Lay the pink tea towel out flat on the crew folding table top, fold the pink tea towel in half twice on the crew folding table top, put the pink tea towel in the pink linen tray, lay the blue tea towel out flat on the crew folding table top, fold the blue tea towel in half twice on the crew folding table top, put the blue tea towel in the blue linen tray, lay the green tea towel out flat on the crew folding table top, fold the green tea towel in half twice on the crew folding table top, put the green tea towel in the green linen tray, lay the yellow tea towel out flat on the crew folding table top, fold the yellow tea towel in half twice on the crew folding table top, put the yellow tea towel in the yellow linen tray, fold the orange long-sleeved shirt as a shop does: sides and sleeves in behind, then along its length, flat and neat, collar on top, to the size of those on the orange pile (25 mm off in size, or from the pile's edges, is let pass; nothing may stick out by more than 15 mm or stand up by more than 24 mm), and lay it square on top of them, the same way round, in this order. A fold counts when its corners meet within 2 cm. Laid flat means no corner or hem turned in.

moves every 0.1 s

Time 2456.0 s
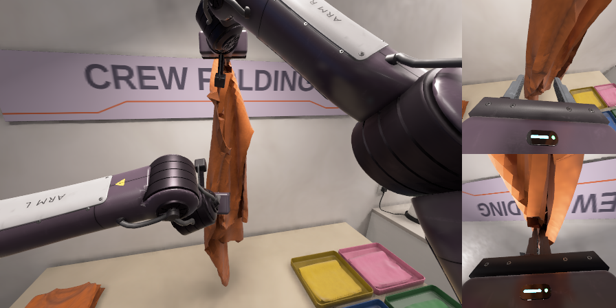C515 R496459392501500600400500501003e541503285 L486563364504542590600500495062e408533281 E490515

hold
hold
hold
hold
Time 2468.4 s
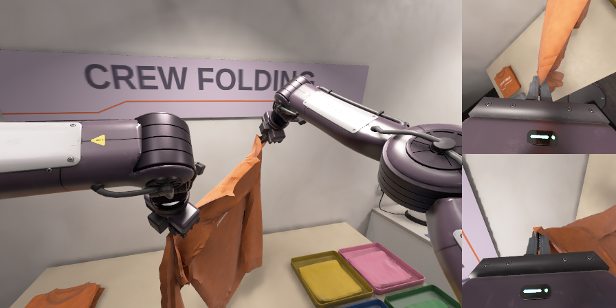C515 R533530422481561577520579442003e559515298 L464569337482588544582539458003e414505261 E490515

R506524501499495487500e499512509 L495495492495501505500e528489499
R507523500499495488500e500513510 L496494492495502505500e530489499
R507525500498496488500 L497494492494502505500e530489499
R506524500498496488500 L496494492494501505500e531490500
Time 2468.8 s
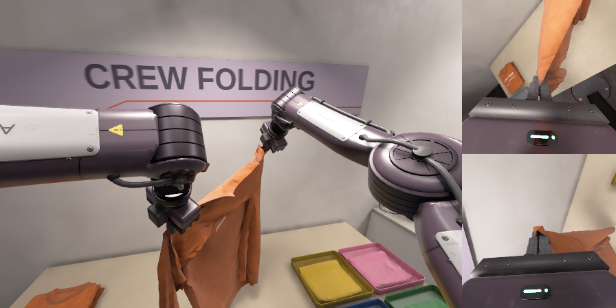C515 R535541423487567573539571442003e558519301 L464566335477589538578541452003e420501258 E490515

R505524500498495488500e497513509 L495494492495501505500e531491499
R505524500499495487500e497516511 L495495492495501505500e532492499
R506525501499495487500 L495494492494501505500e533493499
R507525501498496488500 L495494492494501505500e534494499
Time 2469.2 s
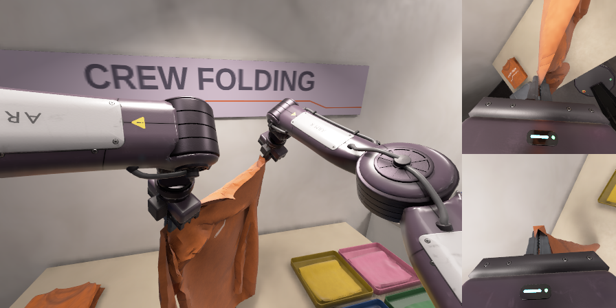C515 R537550424492571570554562443003e556522304 L464564334473590533574542448003e427498256 E490515

R508524501498496488500 L495494492495501505500e534494498
R507522500499496489500e498515508 L495495491495501504500e533495497
R506516500500497491500e500514508 L495497492496500503500e530497498
R505511500500499494500e500510505 L495498493498500503500e527498500
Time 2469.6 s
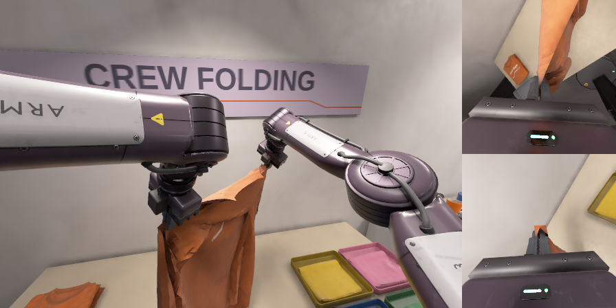C515 R539559425499574567567551446003e554526306 L463561332469591528571542443003e433495253 E490515

R504505500 Le522499502
L494501495499499501500
hold
hold
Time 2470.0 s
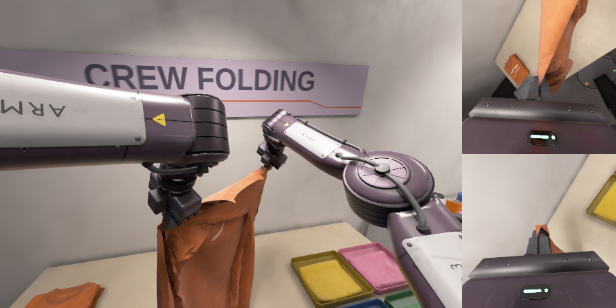C515 R539560425499574567567550446003e553526306 L463561332468591528570542443003e434495252 E490515

hold
E501505
E502526
E505555
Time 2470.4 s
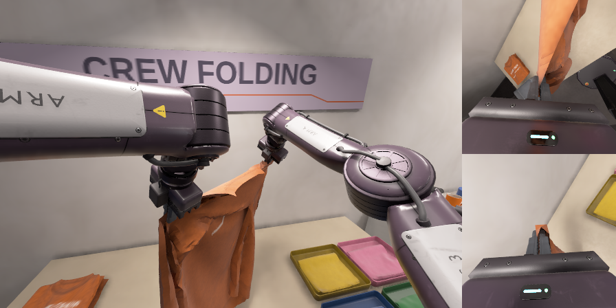C518 R540559425500574567567550445003e554525306 L464559332469591528570542443003e434493253 E490518

E507578
E507581
E505562
hold
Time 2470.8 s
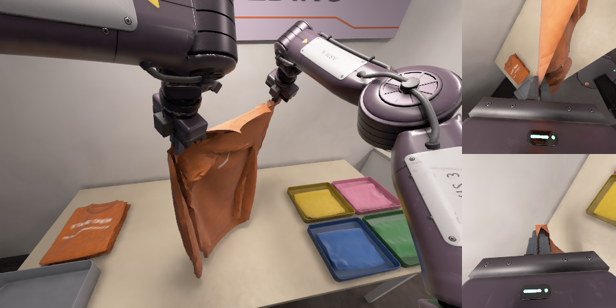C535 R545553426501574567566550443003e556519307 L467553336469591529569542441003e435487257 E492535

hold
hold
hold
hold
hold
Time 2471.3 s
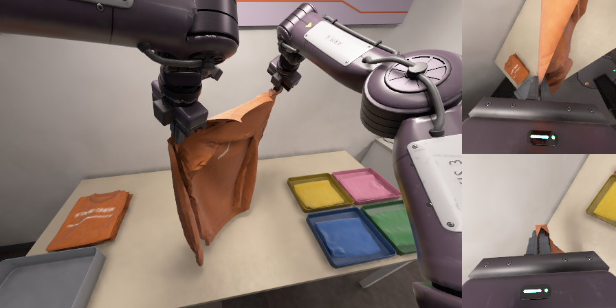C538 R546552427502574567565550443003e556518307 L467552336469591529568542440003e435486257 E492538

hold
hold
hold
hold
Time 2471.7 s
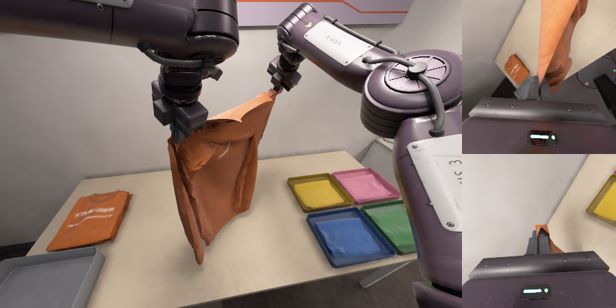C538 R546552427502574567565550443003e556518307 L467552336469591529568542440003e435486257 E492538

hold
hold
hold
hold
hold
